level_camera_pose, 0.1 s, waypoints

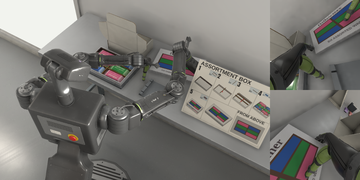R 291 1307 1214, -7 99 15, 91 12 -40, 96, tips 13 -31 114, 21 99 125, 4 100 125, -12 99 121, -28 104 102. L 26 1310 1242, 1 100 4, -32 4 -95, 96, tips 15 12 123, 21 -106 124, 6 -107 125, -10 -41 66, -22 -39 59. Base. Camera 1329, -3 76 64, 100 3 0
R573827554493599515591512460096t500500500i500500500m500500500r500500500l500500500 L506827560501600504468504405096t500500500i500500500m500500500r500500500l500500500 B500500500

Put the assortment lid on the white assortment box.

R571827553492599515591513461096t500499500i500498500m500492501r500495500 L507827559501600504467504406096t500500501i503500500
